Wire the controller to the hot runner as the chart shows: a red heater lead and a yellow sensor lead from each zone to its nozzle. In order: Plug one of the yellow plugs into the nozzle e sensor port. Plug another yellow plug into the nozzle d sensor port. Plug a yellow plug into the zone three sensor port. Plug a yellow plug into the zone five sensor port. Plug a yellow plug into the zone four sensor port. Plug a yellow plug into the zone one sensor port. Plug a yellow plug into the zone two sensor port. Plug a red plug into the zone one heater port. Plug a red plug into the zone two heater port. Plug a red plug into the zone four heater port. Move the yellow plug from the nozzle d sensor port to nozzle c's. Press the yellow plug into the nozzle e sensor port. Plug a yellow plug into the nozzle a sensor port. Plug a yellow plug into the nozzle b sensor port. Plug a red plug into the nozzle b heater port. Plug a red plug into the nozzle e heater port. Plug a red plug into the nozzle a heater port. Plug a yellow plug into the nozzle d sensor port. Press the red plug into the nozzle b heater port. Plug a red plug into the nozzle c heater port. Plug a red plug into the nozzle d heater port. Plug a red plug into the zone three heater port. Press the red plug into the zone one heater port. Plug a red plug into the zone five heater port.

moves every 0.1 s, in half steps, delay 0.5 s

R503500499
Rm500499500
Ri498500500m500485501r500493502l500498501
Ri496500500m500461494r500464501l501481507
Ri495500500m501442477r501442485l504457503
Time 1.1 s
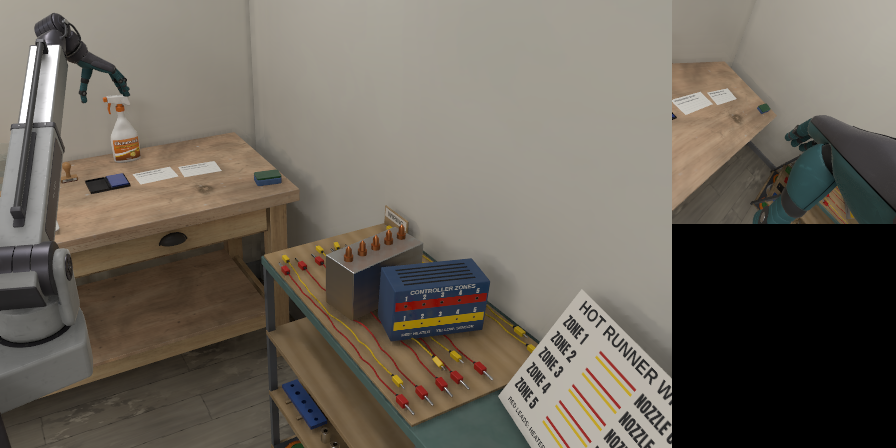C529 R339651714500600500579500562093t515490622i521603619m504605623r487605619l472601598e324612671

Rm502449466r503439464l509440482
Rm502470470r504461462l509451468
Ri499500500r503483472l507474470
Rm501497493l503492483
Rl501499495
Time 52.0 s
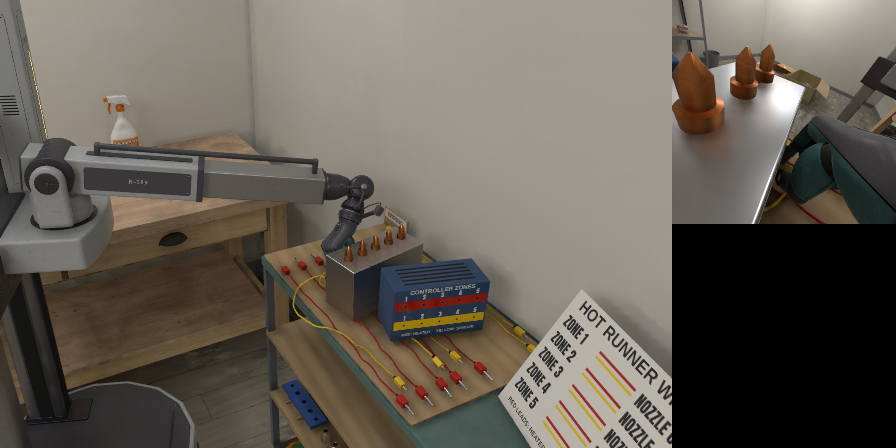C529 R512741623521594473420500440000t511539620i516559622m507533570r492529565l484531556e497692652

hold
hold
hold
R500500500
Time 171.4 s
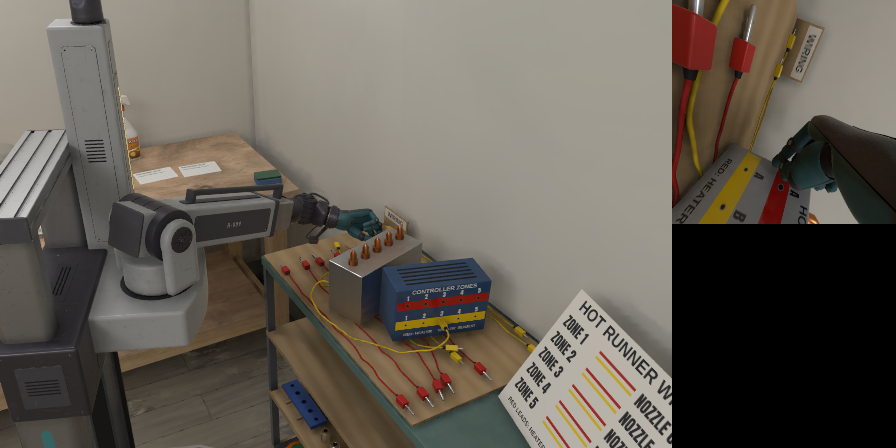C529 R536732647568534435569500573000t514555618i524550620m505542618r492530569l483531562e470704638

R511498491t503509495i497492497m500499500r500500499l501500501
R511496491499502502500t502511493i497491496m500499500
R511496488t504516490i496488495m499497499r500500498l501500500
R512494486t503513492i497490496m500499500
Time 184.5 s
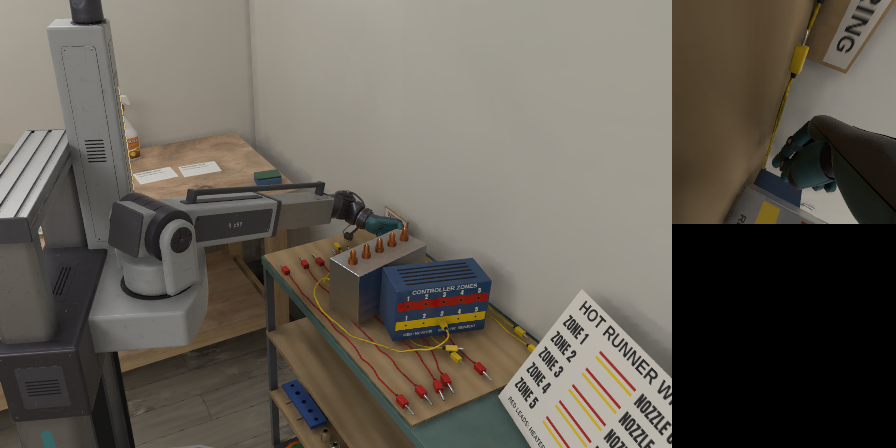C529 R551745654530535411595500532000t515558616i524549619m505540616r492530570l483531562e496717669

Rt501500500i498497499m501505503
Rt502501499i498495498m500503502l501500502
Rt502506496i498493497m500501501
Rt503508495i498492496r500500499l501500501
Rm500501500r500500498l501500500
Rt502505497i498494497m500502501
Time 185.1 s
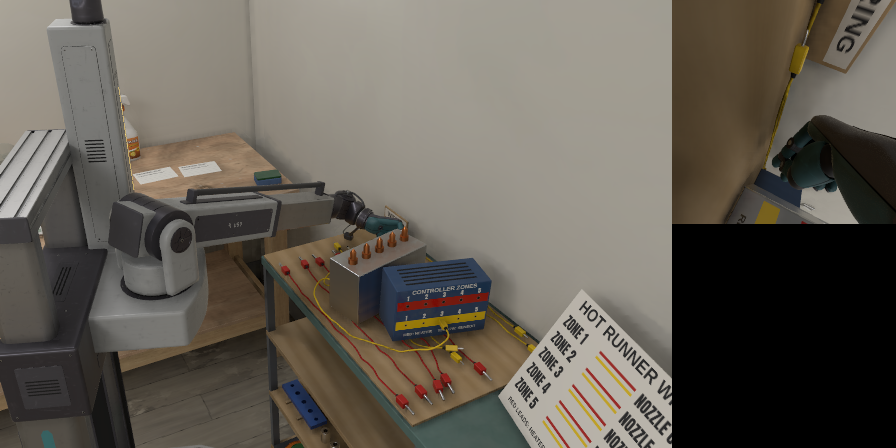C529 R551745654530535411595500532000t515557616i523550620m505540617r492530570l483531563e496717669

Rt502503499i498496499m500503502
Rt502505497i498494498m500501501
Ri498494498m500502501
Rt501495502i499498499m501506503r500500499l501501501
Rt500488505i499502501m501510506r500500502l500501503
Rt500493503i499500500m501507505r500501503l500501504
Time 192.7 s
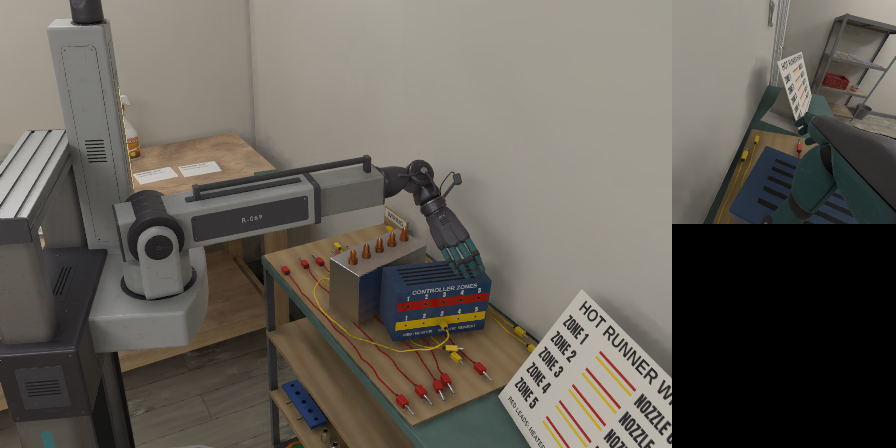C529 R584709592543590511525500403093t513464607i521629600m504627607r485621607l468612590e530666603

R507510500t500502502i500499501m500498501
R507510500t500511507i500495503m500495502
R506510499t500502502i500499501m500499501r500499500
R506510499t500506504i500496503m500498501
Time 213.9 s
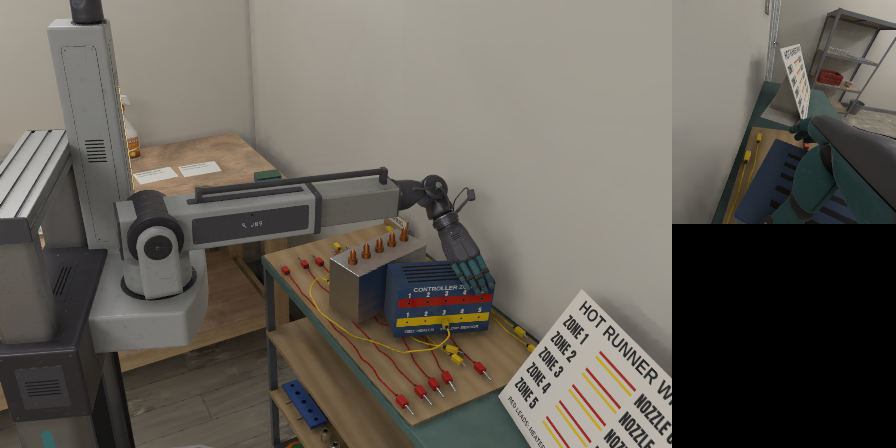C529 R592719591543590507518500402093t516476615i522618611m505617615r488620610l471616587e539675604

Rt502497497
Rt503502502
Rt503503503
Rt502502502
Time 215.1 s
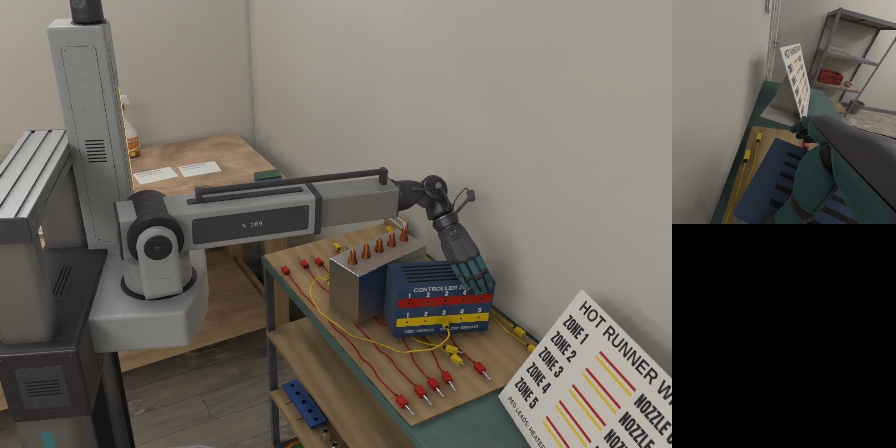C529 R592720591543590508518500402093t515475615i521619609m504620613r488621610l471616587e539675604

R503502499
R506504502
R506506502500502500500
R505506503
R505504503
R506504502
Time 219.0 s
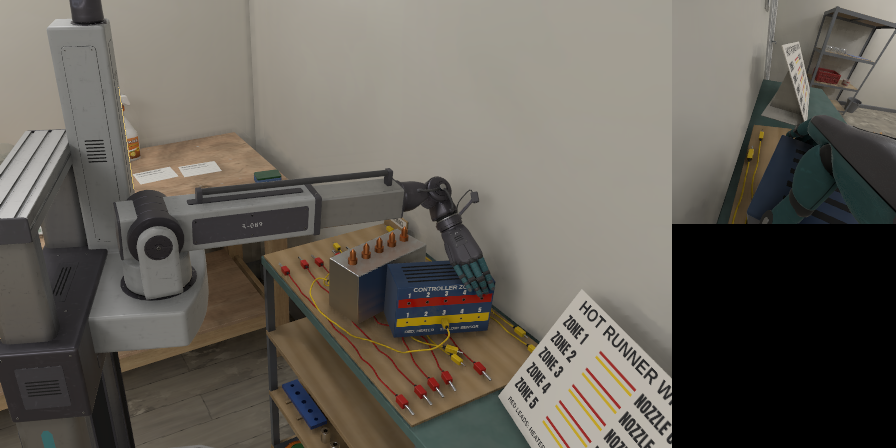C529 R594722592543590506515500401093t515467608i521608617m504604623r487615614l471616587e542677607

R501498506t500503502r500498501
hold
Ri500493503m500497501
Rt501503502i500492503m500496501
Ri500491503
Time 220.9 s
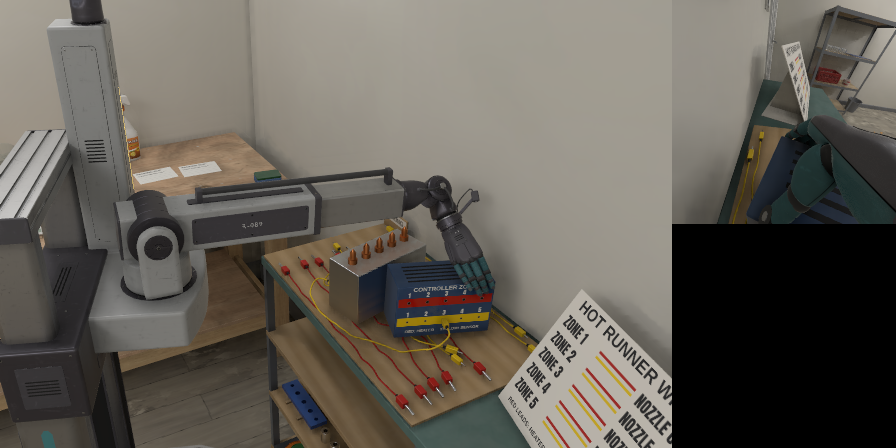C529 R594721592543590507515500401093t515472612i521605618m504604623r487613616l471615588e542676606

Rt500538508i499472504m500483500r500492503l500490507
Rt500541506i499470504m500481500r500492503l500499501
Rt499542505r500494502l500499501
Rt498542505r500494502
R502502501503500499500t498541505l500499500
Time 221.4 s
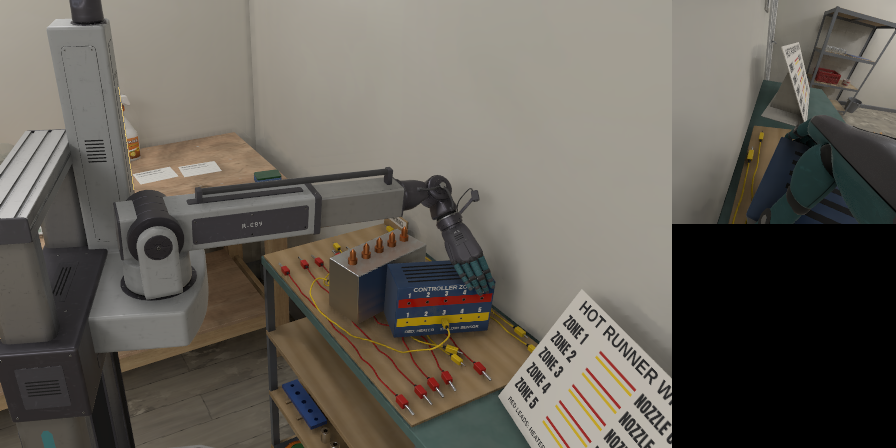C529 R594721592543590507515500401093t517479618i521603619m504602623r488610617l472611591e542676607

Rl500494504
hold
Rt497539505m501482500l500499501
hold
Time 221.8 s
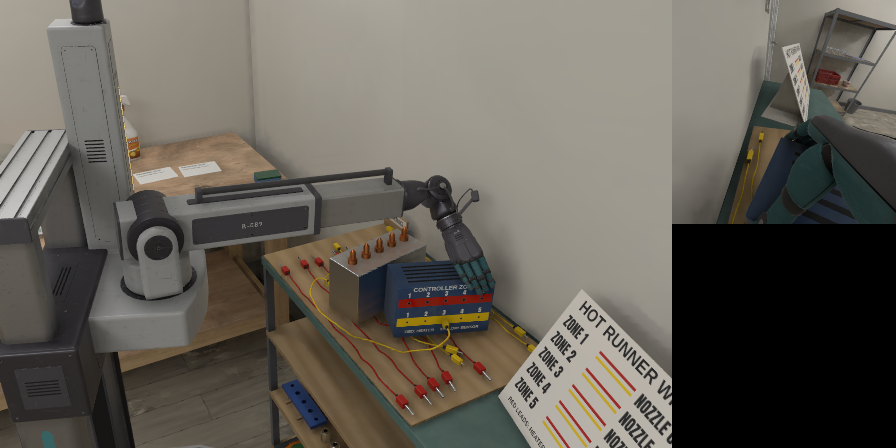C529 R594721592543590506516499401093t517480619i521601620m504600623r487608618l472608594e542676607

hold
Rt496537505i500470504r501494502l500494504
R501502503
R500500507503496499500
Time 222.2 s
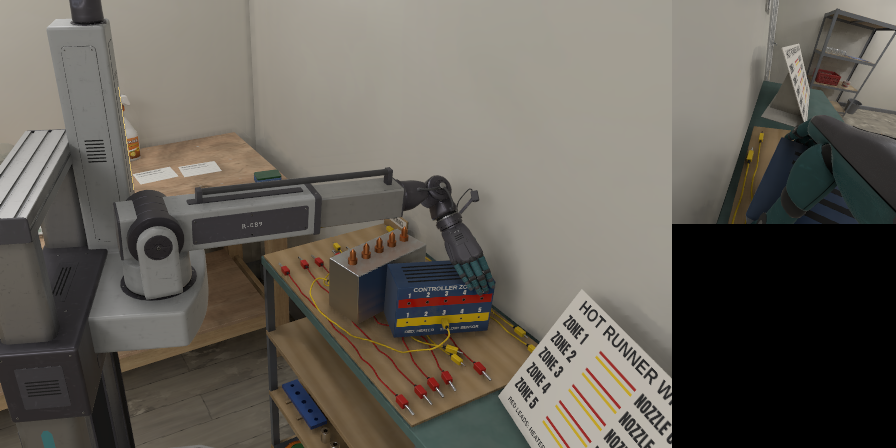C529 R594721592544590506516499401093t517481619i521602620m503600623r487608618l472607595e542676607

R499500512503494499500t495536505m501481500l499496503
R500498514503494499500
R498498518503492499500
R498498521503492499500t493535505i500468504l500495504
R497496522504490501500t500545504i499472504m501484500r501496501l500494504
R498496525504490501500
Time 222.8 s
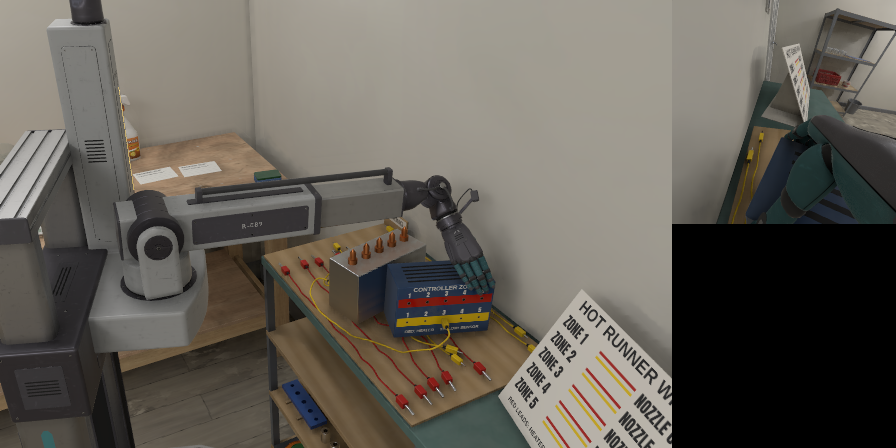C529 R594721592543590506516499401093t517481619i522602620m504601623r488608618l473606595e541676607

R498498518503492499500
R497498512504492498500
R497498512504494498500
R497498512503494499500
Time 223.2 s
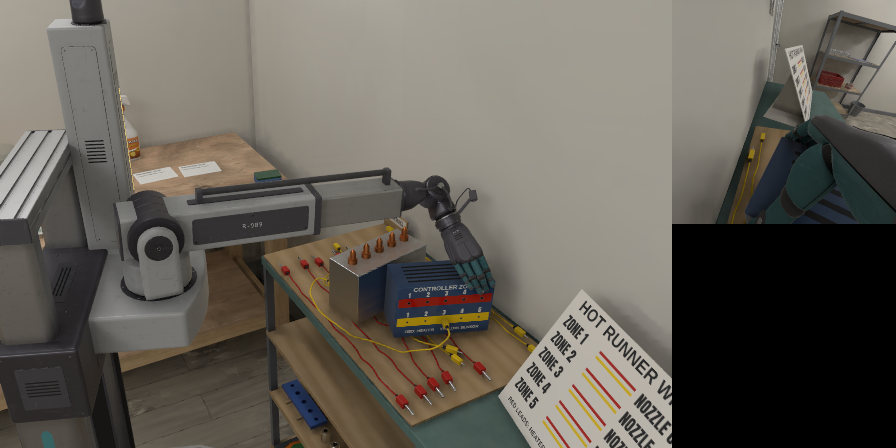C529 R594720593543590507519498402093t518482620i521603619m503602623r487608618l472607595e541676607

R498498513
hold
R499498509506498499500
hold
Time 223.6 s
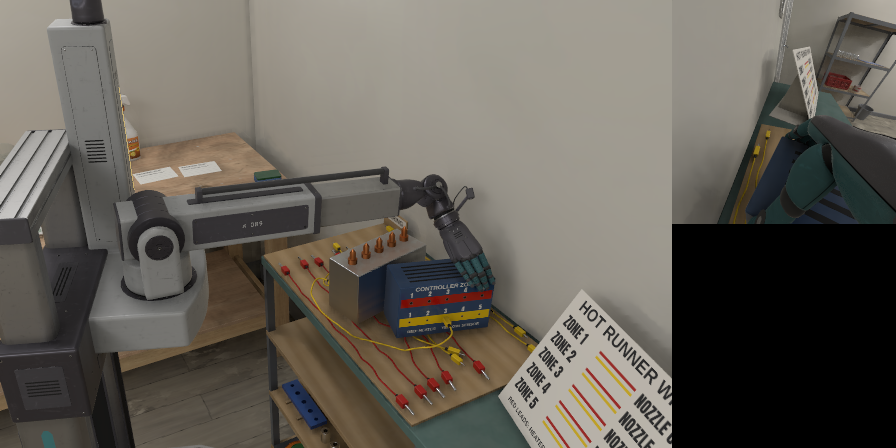C529 R594720596543590510525499403093t519483620i521604619m503603623r487609617l472607595e539676607

Rt497543503i500469505m501481501
hold
hold
hold
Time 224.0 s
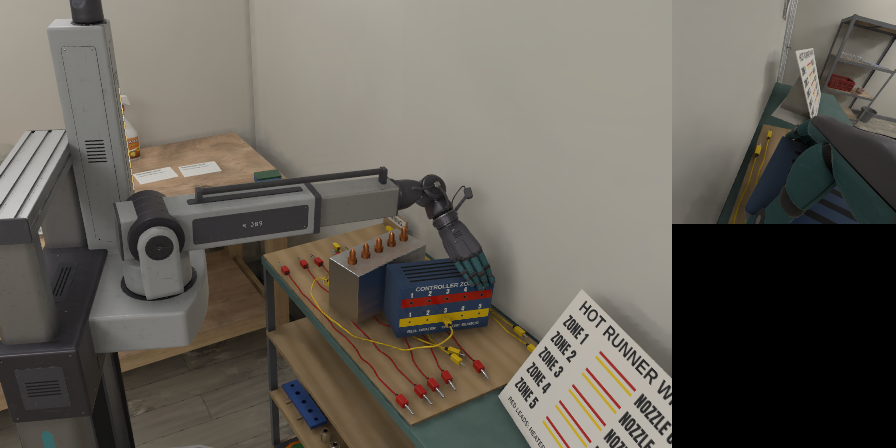C529 R593720596542590510527498404093t520484620i521605619m503603623r487608617l472606595e538676608

hold
Rt496542503m502481501r500496502l499495503
hold
hold
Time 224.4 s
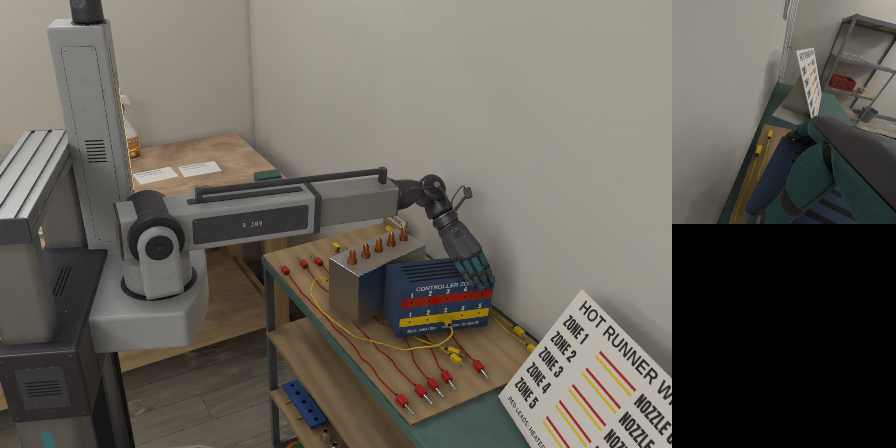C529 R593720597542590511528498404093t520484620i521604619m503603623r487608617l472606595e538676608

Rt496542503r500492503l499499501
hold
hold
Rt496542503l500495504
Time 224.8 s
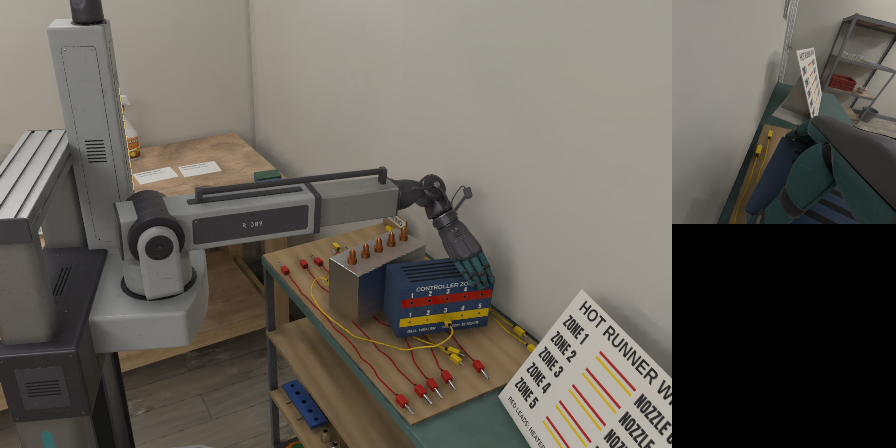C529 R593720597542590511528498404093t520484620i521604619m503603623r487609617l472606595e538676608

hold
hold
R498498506
hold
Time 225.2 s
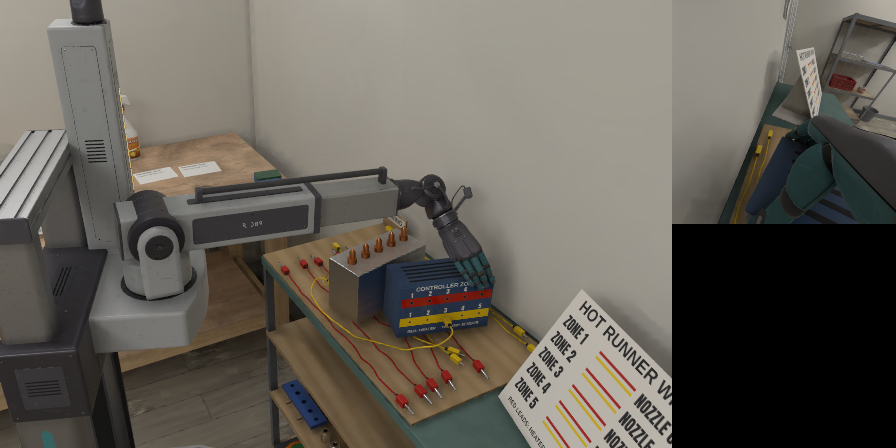C529 R593720597542590511528499404093t519484620i521604619m503603623r487609617l472607595e538676607

hold
hold
Rt495542504
hold
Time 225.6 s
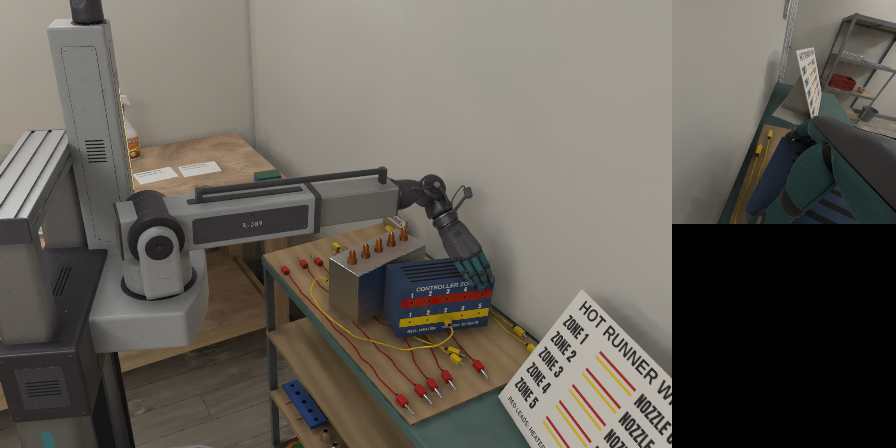C529 R593720597542590511528499404093t519484620i521604619m503603623r487609617l472606595e538676608

hold
hold
hold
R497494505
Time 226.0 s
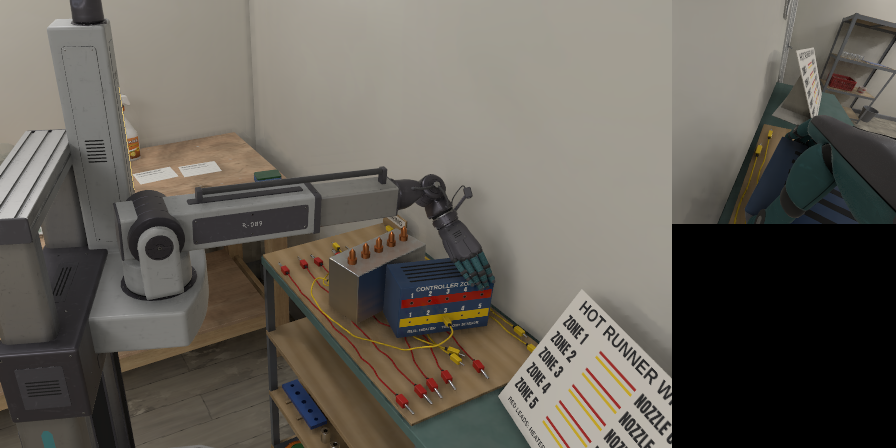C529 R593720597542590511528499404093t519484620i521604619m503603623r487609617l472606595e538676608

R494488501504498498500
R493484500503498495500
R492480497504498493500
R492476497
R491474496503498495500t496544504i501472504m502483500r501494502l499498501
R491474496503498495500t501546504i500473504m501484500r501495502l500496503
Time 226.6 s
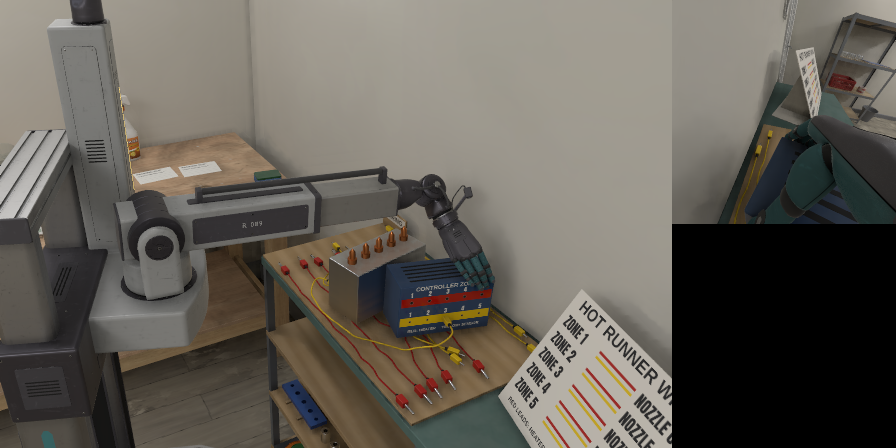C529 R593720597542590511527499404093t519483620i521603619m503602623r487608618l472606596e538676607

R488474497503498495500
R488474497502498494500
R489474495503498495500
R489474495503500495500
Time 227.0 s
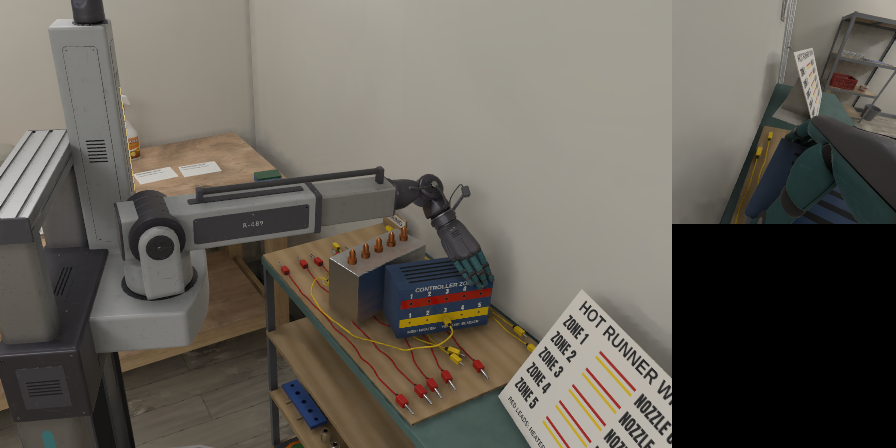C529 R593719596545589512528499404093t517482620i521602620m503601623r487607618l472604597e536675606

R485462494
hold
Rt501543500i499474501m501473499r500492502l500498501
R504510498t500530490i500478496m501479496l500498501
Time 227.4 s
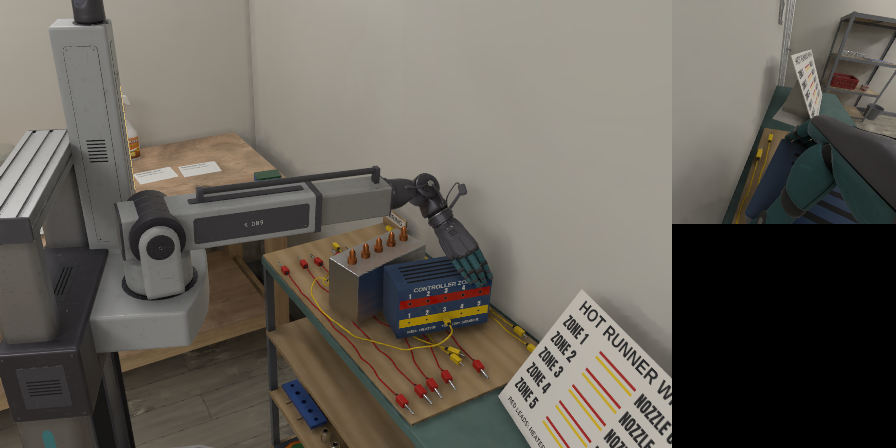C529 R592717596548587513528499404093t517482620i521602620m503601623r487608618l472604597e533675606

R503502499500500500500t497479498i501493499m500500499r500501499l500499500
Rt497475500i501497500m500504501r500500499
Rt498476502i500503501m500503502r500499499l500501500
Ri500498500m500496501r500497499l500501500
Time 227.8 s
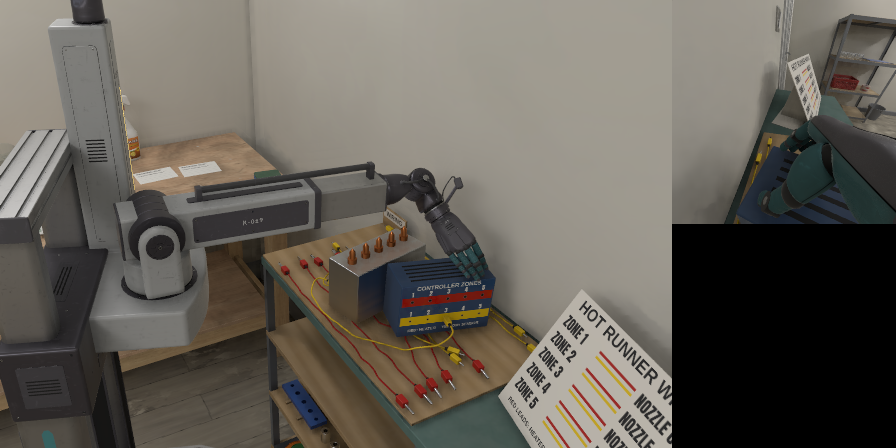C529 R590712596550585513528499404051t518518625i521579624m504589623r488603620l472601599e531671605

Rt500501500i500495499r500496500
Rt500504500m500495500r500496500l500499501
Rt500504500i500498500m500495500r500495500l500497502
Rm500495500r500496500
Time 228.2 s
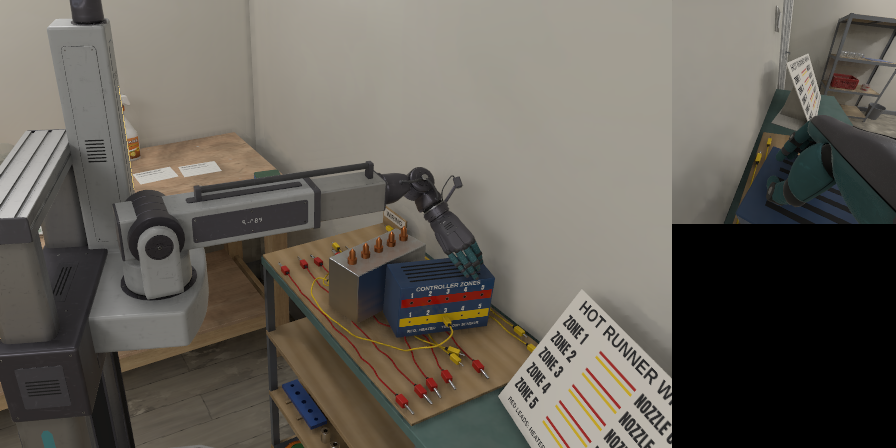C529 R590712596550585514528499404039t516518622i521564622m504580622r487601620l472599599e531671605

Rm500495500r500496500l500496502
Rt500502500i500497499m500495500r500495500l500496502
Rt499502500i500495499m500495500
Rt499503500i500497499m500495500r500496500l500496502
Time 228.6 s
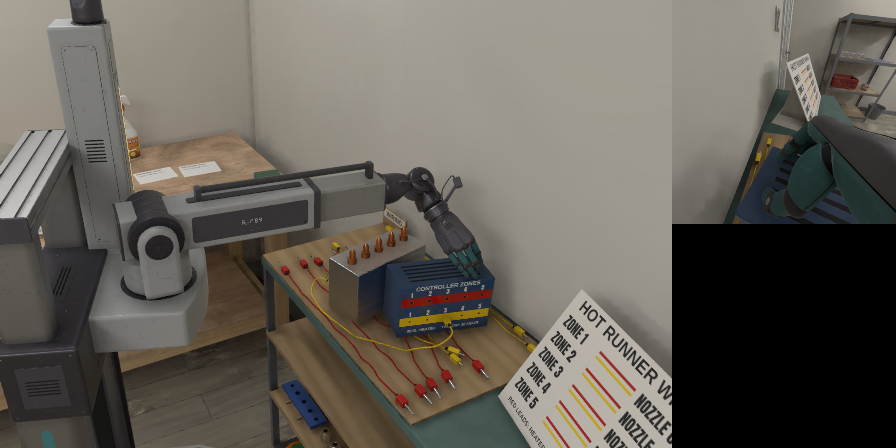C529 R590712596550585514528499404042t515512622i521561622m504576623r487597619l472600599e531671605

Rt500503500i500502501m500495500r500495500l500496502
Rt500503500i500501500m500495500r500495500l500496502
Rt500504500i500496499m500495500r500495500l500496502
Rt500505500i500496499m500495500r500495500l500496501
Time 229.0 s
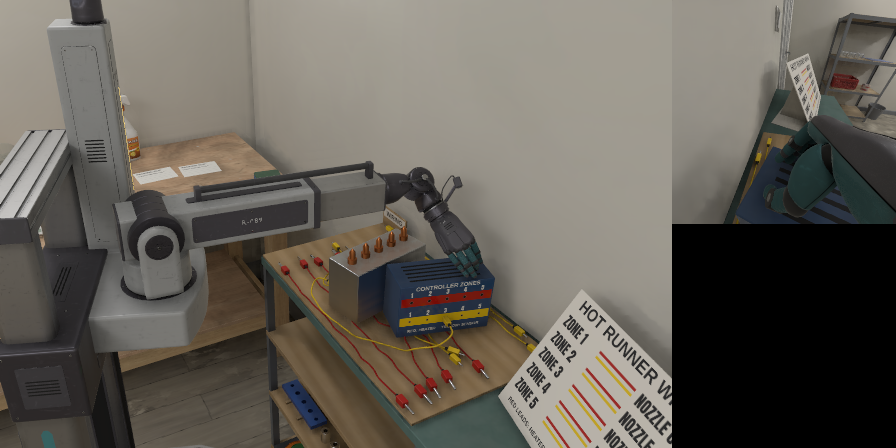C529 R590712596550585514528499404033t516516622i521559622m504569623r488590620l472595602e531671605

Rt500505500i500502501m500495500r500495500l500496501
Rt500505500i500501500m500495500r500495500l500497501
Rt500505500i500497499m500495500r500495500l500501500
Rt500505500i500497499m500495500r500495500l500500501
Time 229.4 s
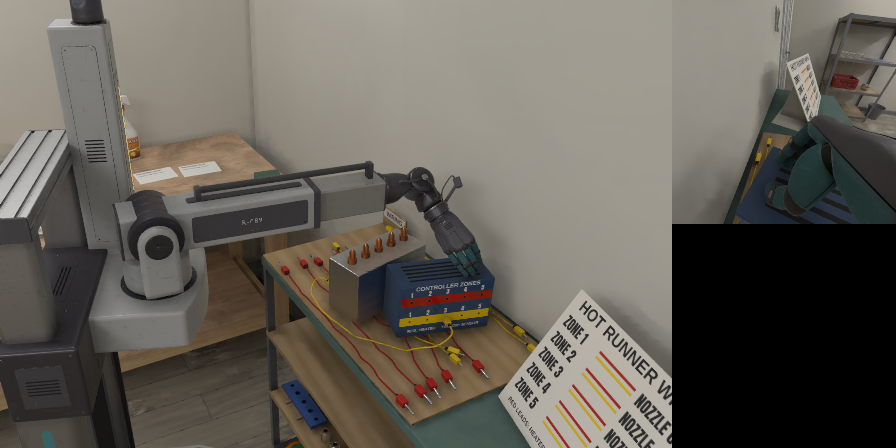C529 R590712596550585514528499404026t515519622i521558622m504563623r488585620l472590604e531671605

Rt500505500i500504501r500495500l500497501
Rt500505500i500503501r500495500l500496501
Rt500505500i500505502r500495500l500495501
Rt500505500i500502501r500495500l500496501
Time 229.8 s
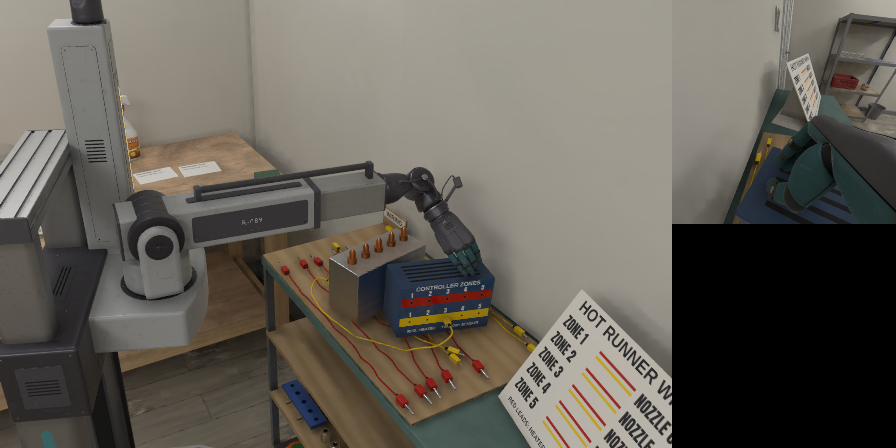C529 R590712596550585514528499404018t515524622i521556621m504557623r488579620l472586605e531671605

Rt500505500i500498500r500495500l500498500
Rt500504500i500495499r500495500l500499500
Rt500505500r500495500l500498501
Rt500504500i500496499r500495500l500497501
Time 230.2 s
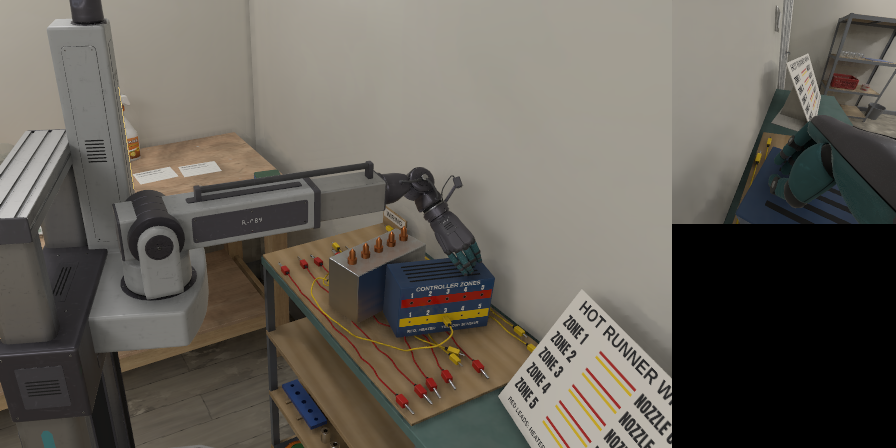C529 R590712596550585514528499404009t515530622i521557622m504552623r488572620l472584606e531671605

Rt500505500r500495500l500493501
R499496497499496502500t500498500i500505501m500507500r500496500l499485501
R501490496496488502500t500493500i500509502m500511500r500501500l500488500
R501486496493480503500t500489499i500512502m500512500r500506500l500496500
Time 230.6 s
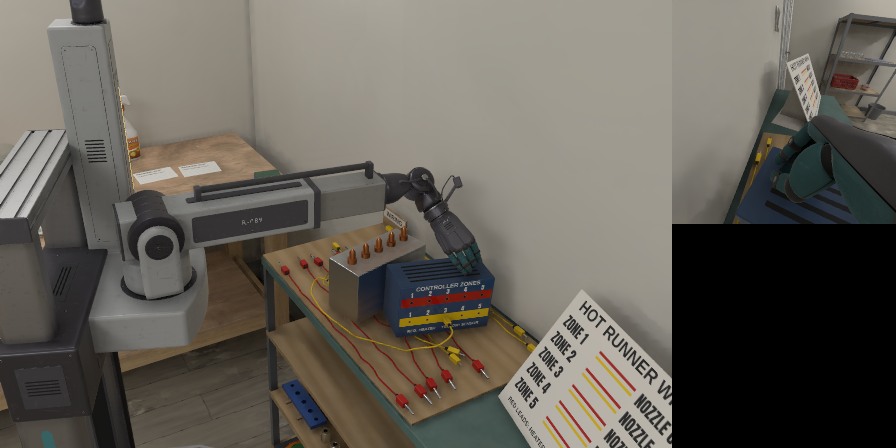C529 R590712596550585514528499404003t515536622i521556621m504551623r488566620l473580606e531671605

R498482496491474506500t500488500i500512501m500512500r500509500l501505500
R498480496490470508500t500488500i500511501m500511500r500510500
R499482497488468507500t500489500i500511500m500512500r500511500l500510499
R499486497488466507500t500489500i500511500m500511500r500511500l500511499
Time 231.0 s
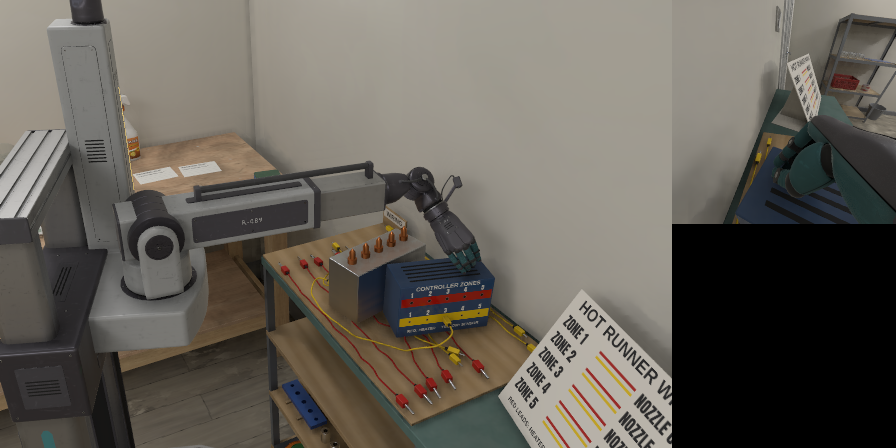C529 R589712595550586514529499404000t515540622i521554621m504553623r488560620l472572608e531671604

R501494498491468506500t500488500i500511500m500511500r500512500
R502498501491468506500t500488500i500511500m500511500r500511500l500509498
R502500501488468507500t500488500i500511500m500511500r500511500l500509498
R500500500488468507500t500488500i500511499m500511500r500511500l500508497
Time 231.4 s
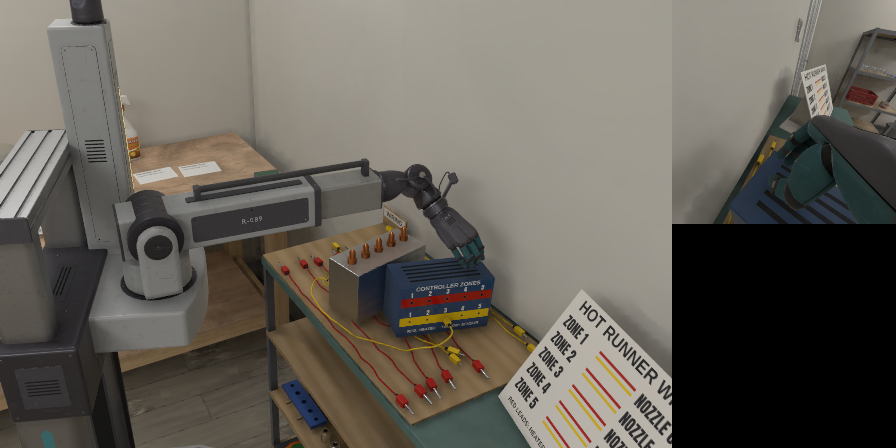C529 R589708595543589517546494412027t515527622i521568623m504568623r488569620l473571608e528667600

R502500501490468508500t500489500i500511498m500511500r500511500l500508497
R502498501491468506500t500489500i500510498m500511500r500509500l500508497
R502498501491468506500r500507500l499508497
R502500501488468507500
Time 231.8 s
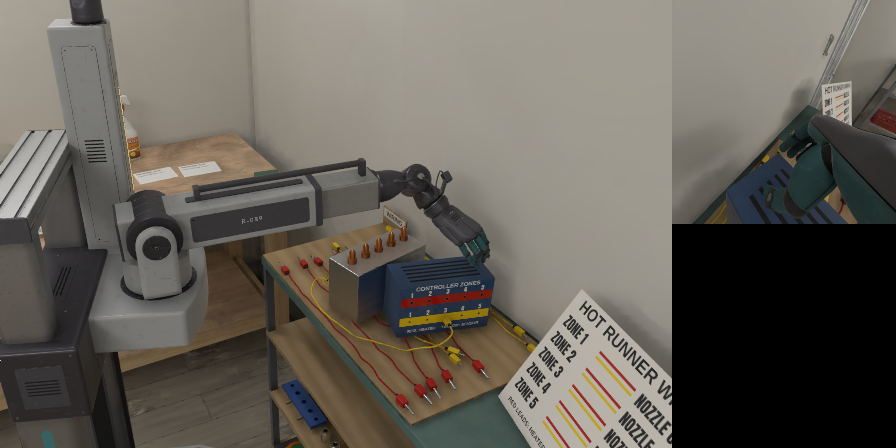C529 R588706595534592519567490427054t515513622i521582623m504582623r488583620l473582606e527665595

R502500504488468507500
R502500504490468508500
R502502504490466508500
R504502505489468505500
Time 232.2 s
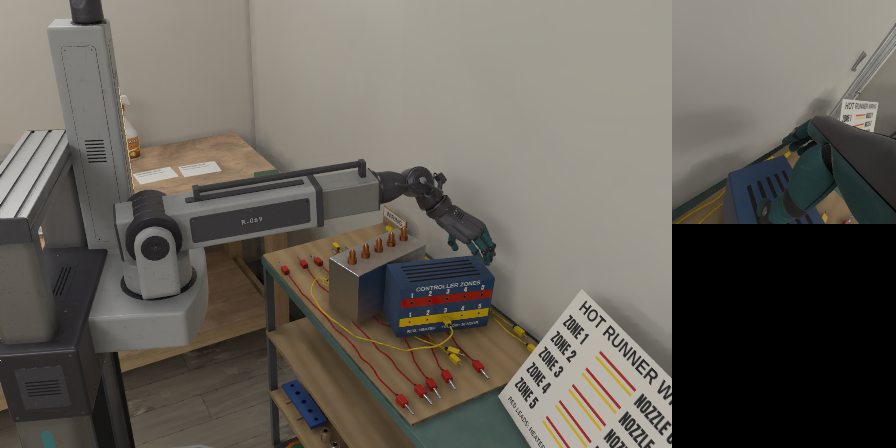C529 R588706596525595518584489446082t515499622i521596621m504596623r488596620l473593603e527664591

R504502505489468505500
R504502505490468508500
R504504505490468508500
R506504506490468508500
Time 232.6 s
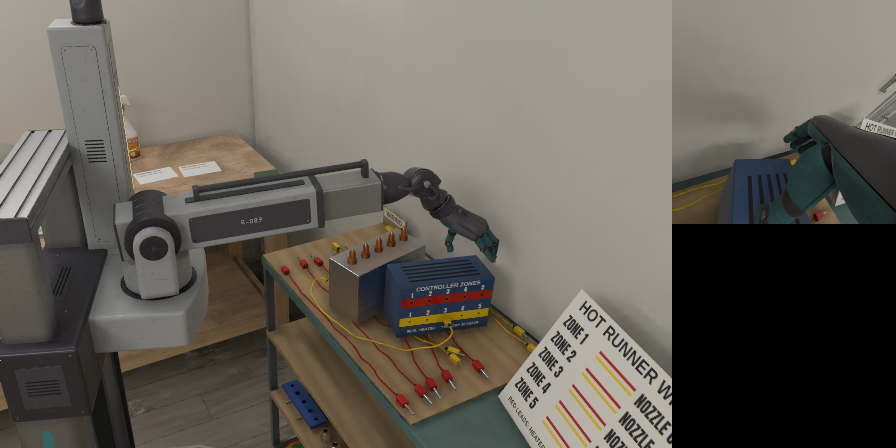C529 R588706597517597515594489466090t515495622i521599621m504600623r488600620l472598601e529663588

R506504506490468508500
R504502505491472506500
R502502504492480504500
R502502504496488502500
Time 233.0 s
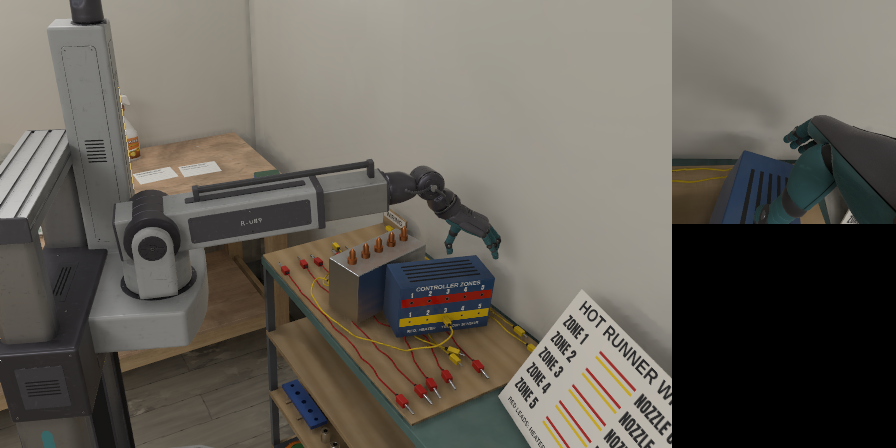C529 R588707598508599509600493495090t515495622i521599621m504600623r488600620l472598601e532661585

hold
hold
hold
Rt505503501i500503499
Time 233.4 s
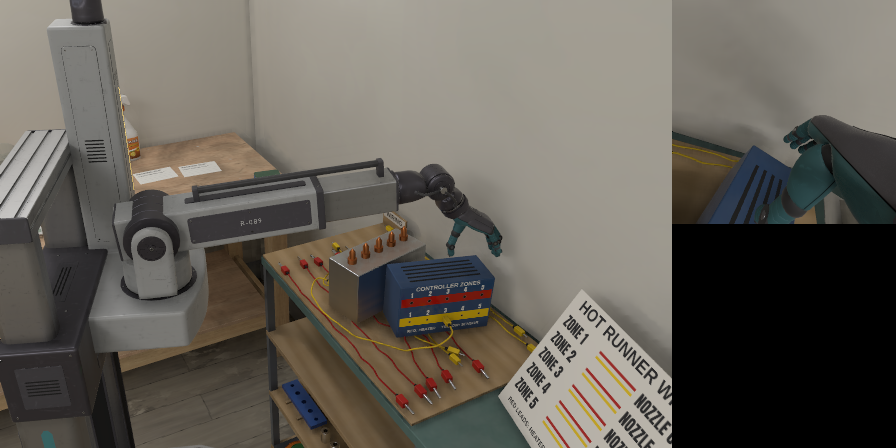C529 R588708600501600502598499519090t515495622i521599621m504600623r488600620l472598601e537660584

Rt532522501i501513495m500509498r500504499l500501499
Rt554550489i503527486m500527492r499513495l498505497
Rt552574470i504532479m500535486r497526487l494510494
Rt519583455i504527479m500537478r496529482l491515488
Rt491564460i503514486m500524482r496525481l491515487
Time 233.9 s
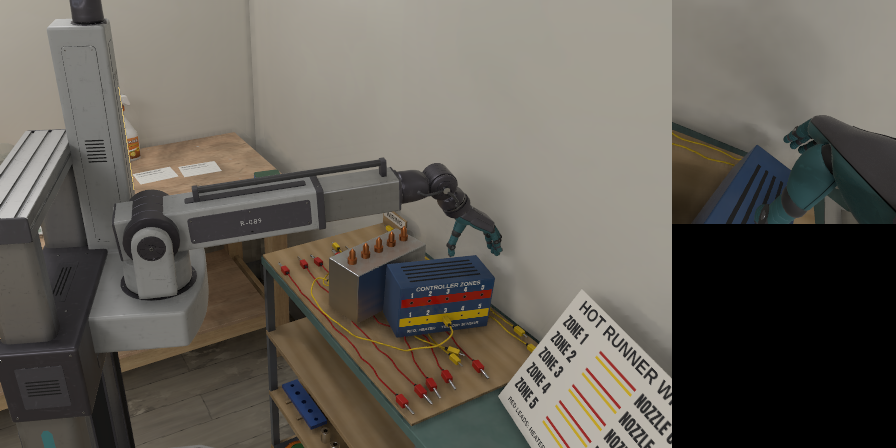C529 R589708600500600500597500524090t515495622i521599620m504600623r488600620l472598601e538660584

Rt479536478r498515486l495510490
Rt489511494i500499500
Rt495502500i499488510m500495505r499500500
Rt501498502i498470516m501477514r501485511l500496504
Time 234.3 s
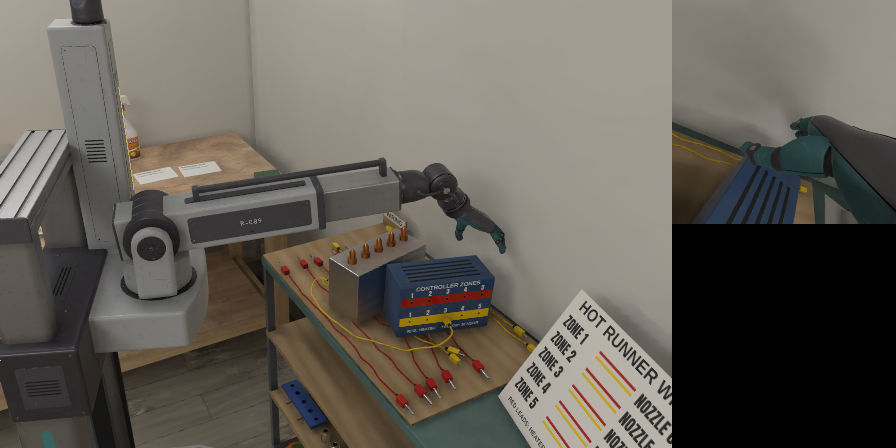C529 R589708600500600500597500524062t576552606i525629604m504630614r486619612l468605596e538660584

Rt502496504i497461513m501461516r502468516l503480512
Rt504495503i498464505m501455509r503459513l505468512
Rt503497501m500469502r502467505l505466506
Ri500490499r501480501l503478500
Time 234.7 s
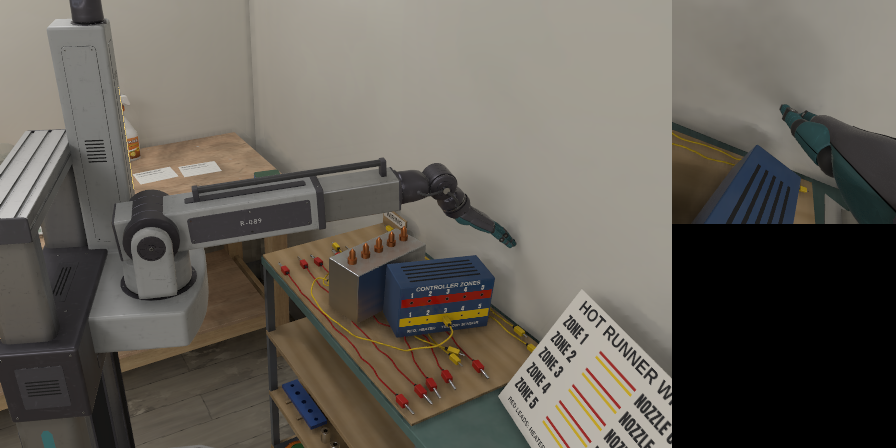C529 R588708600500600500597500524026t561601575i527637596m504646601r483639595l461618585e538660584

Rt501499500m500494499r501489499
Rt500499501l500496499
R503500499499500504500
R505502503497500512500t500500501
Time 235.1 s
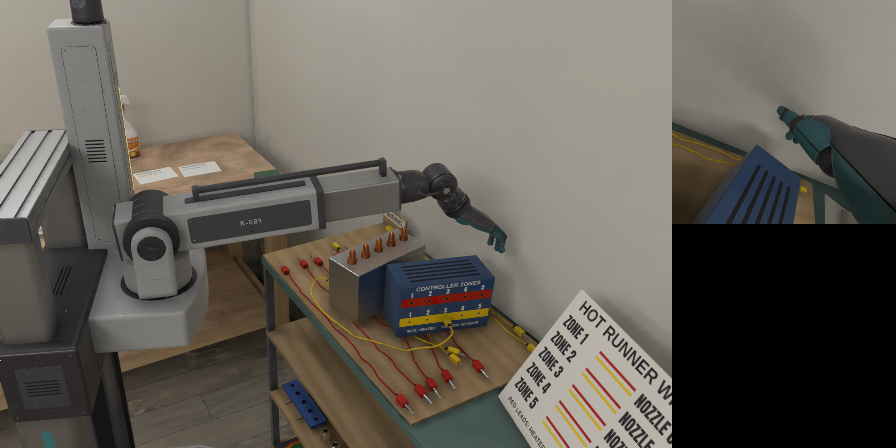C529 R589708600500600500597500524000t563597579i524594611m505603617r485603612l465593597e538660584

R507504507495500518500
R508504510494500523500
R508506510493500524500
R507508507494500523500
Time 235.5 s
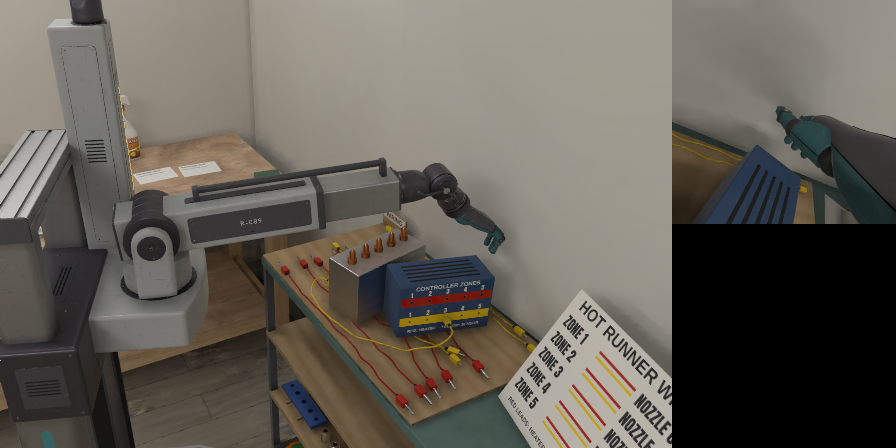C529 R588708600500600500597500524000t564596579i524589610m505593616r486587611l467577596e538660584

R507508504497500519500
R506510502496500517500
R506510502497500512500
R504510501498500506500
